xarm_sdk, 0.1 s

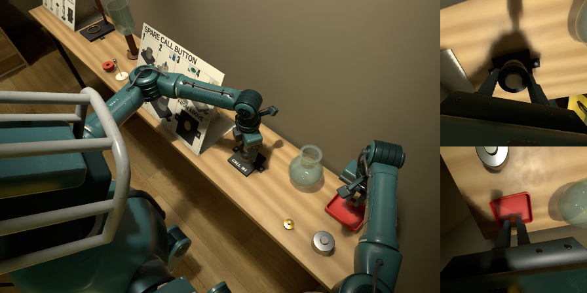R 585 -256 76, 0 0 -100, -6 100 0, 13. L 500 68 57, 0 0 -100, -40 -92 0, 58. Base. Camera 130 -321 817, 33 49 -81, 76 -64 -8
right.set_servo_cartesian([584.6, -256.5, 76.1, 179.9, -0.1, -176.5])
right.set_gripper_position(102)
left.set_servo_cartesian([499.6, 67.7, 57.2, -179.8, -0.1, -23.5])
left.set_gripper_position(449)
base.move(0.0, 0.0, 0.0)

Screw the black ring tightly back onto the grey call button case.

right.set_servo_cartesian([584.3, -256.6, 76.7, 179.9, -0.1, -176.5])
right.set_gripper_position(58)
left.set_servo_cartesian([498.5, 67.9, 57.4, -179.8, -0.1, -43.5])
left.set_gripper_position(372)
base.move(-0.1, -0.2, 0.0)
